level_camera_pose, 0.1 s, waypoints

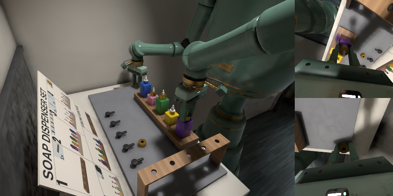R -41 467 871, 0 100 0, -75 0 66, 29. L 153 360 456, 0 100 0, -76 0 -66, 29. Base. Camera 493, 2 54 84, 100 -4 0
R490617468500600500425500566029 L538590364500600500424500434029 B500500500

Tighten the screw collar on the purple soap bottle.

R490617468500600500425500566000 L538590364500600500404500472000 B500500499
